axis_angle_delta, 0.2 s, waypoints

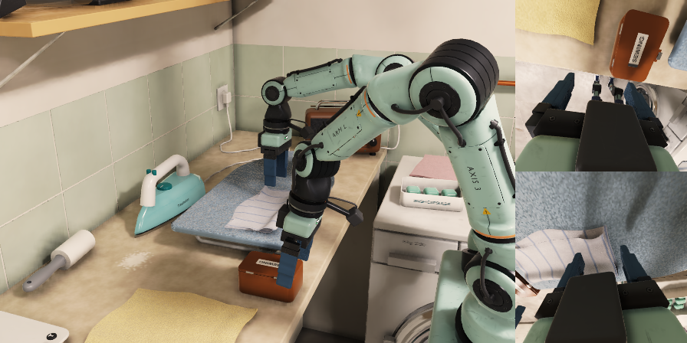R 515 -269 114, 0 6 -100, -3 -100 -6, 69. L 340 119 103, 17 1 -99, 0 -100 -1, 94. Camera 64 986 654, 35 -86 -37, -93 -37 -1

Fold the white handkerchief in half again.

right position: 0.1 0.1 -1.6; rotation: -0.64 0.34 0.69 0.7
left position: 0.0 0.0 0.0
